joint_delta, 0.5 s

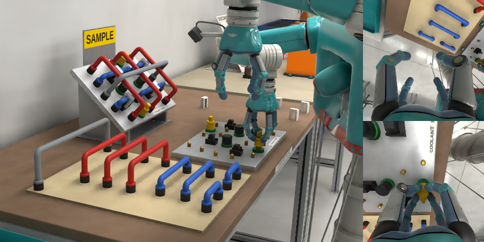R joints 75 29 -71 123 79 -95 -4, 290 -48 51, 0 0 -100, -35 94 1, 17, tips 0 -12 122, 12 0 122, 0 18 123, -18 0 122. L joints 98 80 -73 112 -67 96 10, 399 299 252, 0 -1 -100, 71 -71 0, 70, tips 0 42 123, 41 0 123, 0 -42 123, -41 0 123. Torso joints 436. Base. Camera 520 1317 477, -1 -96 -27, -100 0 3

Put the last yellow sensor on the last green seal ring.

R497500496499496501499485t498520488i476505484m494464473r536504471 L500499500500500500500499t500499500i501500500m500499500r499500500 B500500500
